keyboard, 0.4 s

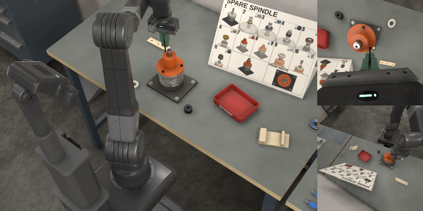R -72 1153 1227, 0 100 0, -93 0 37, 4. Base. Camera 1349, -7 78 62, 100 9 0

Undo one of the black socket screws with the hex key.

> a4 s1 q51 x4
